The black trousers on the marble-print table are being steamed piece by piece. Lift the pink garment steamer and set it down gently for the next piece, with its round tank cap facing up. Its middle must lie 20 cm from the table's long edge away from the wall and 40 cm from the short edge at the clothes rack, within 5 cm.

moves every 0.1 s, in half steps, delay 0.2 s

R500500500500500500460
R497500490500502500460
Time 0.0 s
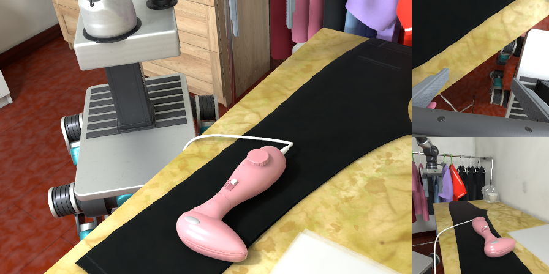C539 R522652537500600500401500488128e456523539

R493502475500506500460
R486502447500512500500
R480502418500518500500
R472500393500522500500
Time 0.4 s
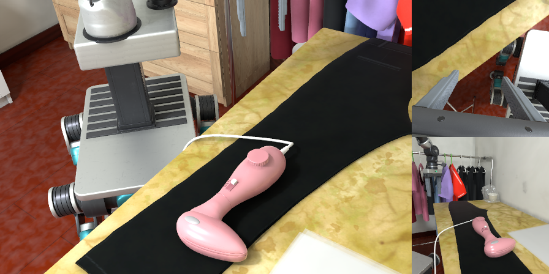C539 R522652535500600500401500490088e456523539

R465498375500524500500
R459498368500524500500
R456498366500524500500
R452500365500524500500
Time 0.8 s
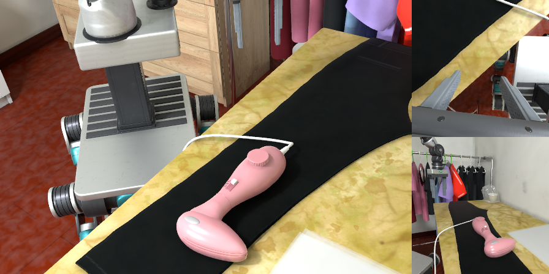C539 R518652518500600500400500502080e454523535

R452502363498524500500
R454500360498524500500
R457498358498524500500
R459496358500524500500
